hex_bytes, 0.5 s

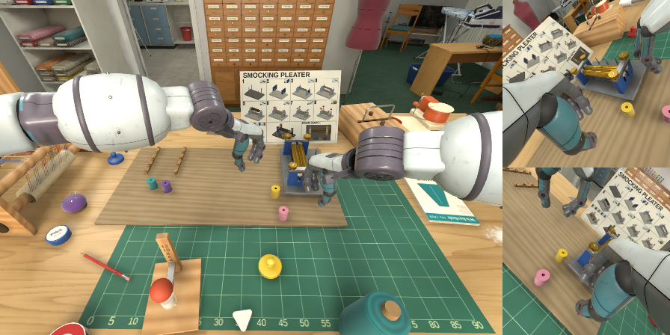R 187 479 433, 1 100 0, -27 0 96, 34, tips 21 30 153, 34 85 155, 9 85 154. L -10 448 538, 0 100 1, -63 1 -77, 34, tips 22 -31 153, 33 -85 155, 9 -85 154. Base. Head 0 41. Camera 583, 0 66 75, 100 0 0

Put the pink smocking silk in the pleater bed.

BE68BB90A80B80877AB50800800800800800800800800800370BE58A6800800800B5F800800800800800800800800800800800800800800
